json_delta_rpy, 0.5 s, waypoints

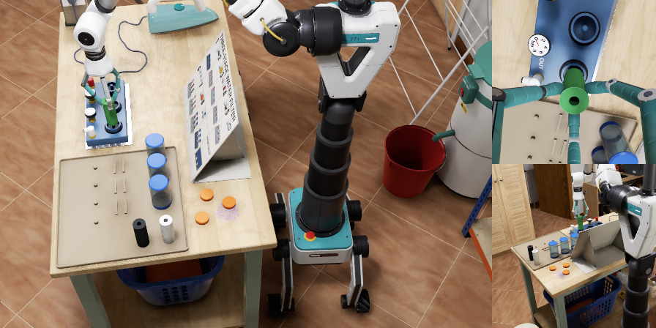R -55 -737 1013, -1 0 -100, 18 98 0, 30, tips 0 -21 199, 19 11 199, -18 11 199. Base. Camera 1321 -378 2414, -62 4 -78, 5 100 1

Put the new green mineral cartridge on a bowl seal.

{"arm": {"position": {"x": -0.3, "y": 0.4, "z": -25.7}, "rotation": {"roll": 0.0, "pitch": 0.1, "yaw": 0.0}, "grip": 0.09, "thumb": {"thumb_x": 0.0, "thumb_y": 9.8, "thumb_z": -2.4}, "index": {"index_x": -13.0, "index_y": -7.9, "index_z": -4.5}, "middle": {"middle_x": 13.0, "middle_y": -7.8, "middle_z": -4.1}}, "base": {"forward": 0.0, "left": -0.1, "turn_left": 0.0}}
